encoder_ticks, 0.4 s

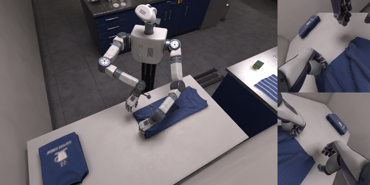R joints 90 11 -106 93 56 -90 117, 569 -8 103, 0 0 -100, 87 -50 0, 41, tips 15 19 124, 21 75 125, 4 75 125, -13 76 122, -28 78 109. L joints 56 18 -43 57 67 -67 -40, 692 108 44, 0 0 -100, -52 86 0, 0, tips 16 -53 119, 20 -59 127, 4 -50 123, -13 -50 122, -28 -52 109. Torso joints 688. Base. Camera 1158 184 1183, -57 -14 -81, -24 97 0
3076,2170,843,3102,2682,1023,3376,41,15,19,124,21,75,125,4,75,125,-13,76,122,-28,78,109,2684,2247,1558,2693,2807,1284,1595,0,16,-53,119,20,-59,127,4,-50,123,-13,-50,122,-28,-52,109,688,0,0,2048

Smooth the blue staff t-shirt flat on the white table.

3076,2171,843,3101,2682,1024,3376,41,15,19,124,21,74,125,4,75,125,-13,76,121,-28,77,109,2701,2257,1557,2710,2777,1290,1634,0,18,-62,115,20,-42,120,4,-48,122,-13,-50,122,-28,-52,109,688,0,0,2048
